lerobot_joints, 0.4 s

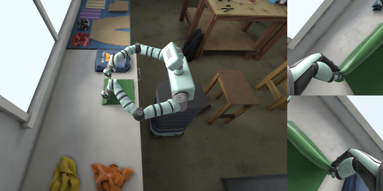R joints 93 50 -57 82 95 -100 81, 663 -147 893, -17 0 -99, 99 0 -17, 1, tips 14 29 105, 18 41 105, 7 44 104. L joints 98 40 -61 77 94 -101 88, 662 74 893, -16 0 -99, -99 0 16, 0, tips 13 -31 105, 18 -42 106, 3 -43 106. Torso joints 131. Base. Camera 474 715 1932, -9 -53 -85, -100 7 6
{"right_j1.pos": 92.6, "right_j2.pos": 49.5, "right_j3.pos": -57.0, "right_j4.pos": 81.9, "right_j5.pos": 95.0, "right_j6.pos": -100.2, "right_j7.pos": 81.4, "right_grip.pos": 1, "right_thumb_x.pos": 13.9, "right_thumb_y.pos": 29.0, "right_thumb_z.pos": 104.8, "right_index_x.pos": 18.1, "right_index_y.pos": 41.4, "right_index_z.pos": 105.3, "right_middle_x.pos": 7.2, "right_middle_y.pos": 43.8, "right_middle_z.pos": 103.9, "left_j1.pos": 97.5, "left_j2.pos": 40.0, "left_j3.pos": -60.6, "left_j4.pos": 77.1, "left_j5.pos": 93.7, "left_j6.pos": -101.4, "left_j7.pos": 87.6, "left_grip.pos": 0, "left_thumb_x.pos": 12.8, "left_thumb_y.pos": -31.3, "left_thumb_z.pos": 105.3, "left_index_x.pos": 18.2, "left_index_y.pos": -42.3, "left_index_z.pos": 105.5, "left_middle_x.pos": 3.3, "left_middle_y.pos": -43.4, "left_middle_z.pos": 105.9, "t1.pos": 131.3, "forward.pos": 0.0, "left.pos": 0.0, "turn_left.pos": 0.0}

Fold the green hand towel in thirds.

{"right_j1.pos": 90.9, "right_j2.pos": 50.1, "right_j3.pos": -58.6, "right_j4.pos": 83.9, "right_j5.pos": 102.0, "right_j6.pos": -103.7, "right_j7.pos": 83.7, "right_grip.pos": 0, "right_thumb_x.pos": 17.7, "right_thumb_y.pos": 65.7, "right_thumb_z.pos": 84.2, "right_index_x.pos": 15.1, "right_index_y.pos": 19.4, "right_index_z.pos": 92.5, "right_middle_x.pos": 4.5, "right_middle_y.pos": 33.9, "right_middle_z.pos": 98.5, "left_j1.pos": 95.7, "left_j2.pos": 40.3, "left_j3.pos": -61.9, "left_j4.pos": 78.9, "left_j5.pos": 101.1, "left_j6.pos": -105.1, "left_j7.pos": 90.4, "left_grip.pos": 0, "left_thumb_x.pos": 18.4, "left_thumb_y.pos": -69.1, "left_thumb_z.pos": 82.8, "left_index_x.pos": 14.7, "left_index_y.pos": -18.7, "left_index_z.pos": 91.9, "left_middle_x.pos": 4.4, "left_middle_y.pos": -30.1, "left_middle_z.pos": 98.1, "t1.pos": 131.3, "forward.pos": 0.0, "left.pos": 0.0, "turn_left.pos": 0.0}
